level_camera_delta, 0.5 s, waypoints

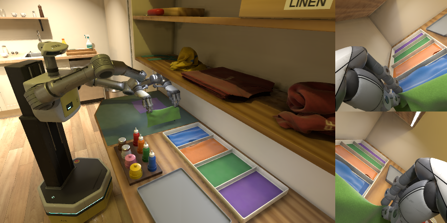R -111 551 1073, 23 91 -34, 51 -41 -76, 0, tips 18 45 133, 25 59 135, 7 58 134, -11 47 60. L 64 551 1165, 24 91 -33, -54 40 74, 0, tips 18 -47 134, 27 -59 137, 6 -51 133, -11 -47 61. Base. Camera 699, 1 46 89, 100 -2 0

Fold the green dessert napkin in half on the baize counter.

R500500500t501514495i499492497m499495498r500499500 L500500500t501485494i497511495m500504498r500500500 B500500500
